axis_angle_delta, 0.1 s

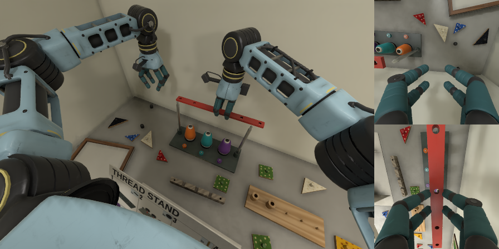R 503 97 263, -2 -1 -100, 100 3 -2, 17, tips 18 -17 130, 19 17 131, -19 17 130, -19 -16 131. L 510 394 276, 0 0 -100, -10 100 0, 29, tips 19 23 131, 19 -22 131, -19 -22 131, -19 22 131. Base. Head 28 50. Camera 122 39 631, 56 30 -77, 47 -88 0

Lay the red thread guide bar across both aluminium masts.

right position: 0.6 1.9 -1.4; rotation: 0.41 -0.91 0.04 0.8; gripper: 0.2; thumb: 0.0 1.9 -0.8; index: 0.0 -3.4 -2.0; middle: 0.0 -3.2 -1.9; ring: 0.0 3.2 -1.8
left position: 0.0 0.0 0.0; gripper: 2.9; index: 0.0 -0.1 0.0; middle: 0.0 0.0 0.0; ring: 0.0 0.0 0.0
base: 0.0 0.0 0.0
head: -0.2 0.0
